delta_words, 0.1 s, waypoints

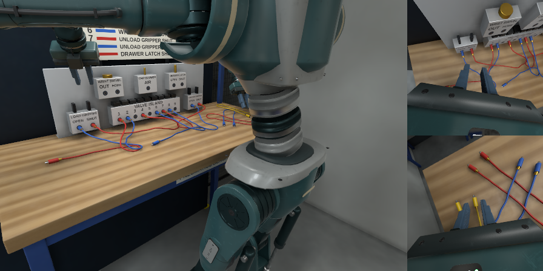R 224 288 1129, 28 82 -51, -88 0 -47, 26. L -364 117 719, -16 83 53, 96 0 28, 26. Base. Camera 345, 1 38 93, 100 -3 0

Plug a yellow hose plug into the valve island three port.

R down 4 near 1 ccw 1 L right 1 down 1 tipaway 0 B500500500
